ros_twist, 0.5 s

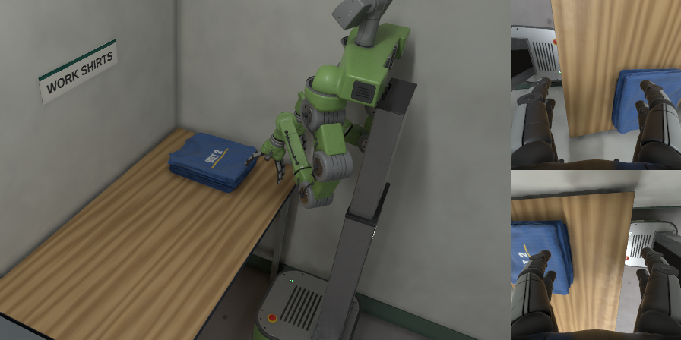R 293 -202 990, 23 0 -97, -97 0 -23, 126, tips 18 -74 147, 18 74 146, -18 74 147, -18 -74 146. L 303 34 1001, 24 0 -97, 97 0 24, 126, tips 18 73 147, 18 -74 147, -18 -74 147, -18 74 147. Base. Camera -219 1579 2195, 28 -76 -59, -91 -40 9

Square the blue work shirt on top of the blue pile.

finished: true
